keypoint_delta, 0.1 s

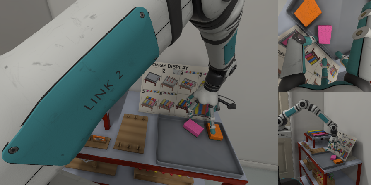R 307 461 447, 0 100 3, -98 -1 18, 72, tips 0 -44 146, 113 -37 129, 26 36 147, -26 36 147, -112 -37 129. Base. Camera 596, 3 62 78, 100 -5 0

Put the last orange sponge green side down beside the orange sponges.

R543513487499499500508501500t500500501i500500500m500500500r500499499l500500500 B500500500
